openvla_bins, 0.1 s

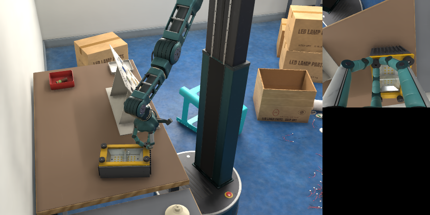R -61 149 1539, -1 81 59, -54 49 -69, 18, tips 0 -18 152, 14 8 152, -15 9 152. Base. Camera 1117, 0 -81 -58

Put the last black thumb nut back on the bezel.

128 128 128 128 163 153 6 128 128 128 128 128 128 128 128 128 128 128 128
